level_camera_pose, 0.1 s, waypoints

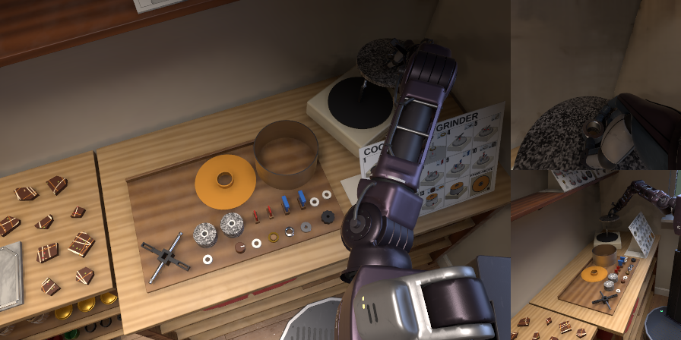R 332 902 834, -45 85 28, 56 2 83, 16, tips 15 19 92, 15 57 93, 5 38 53, -8 36 47, -18 35 43. Base. Camera 1156, -6 88 47, 100 7 0
R583726459455585528556502583016t500500500i500500500m500500500r500500500l500500500 B500500500

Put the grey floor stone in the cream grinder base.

R582732451455585529556502583001t503520490i503480487
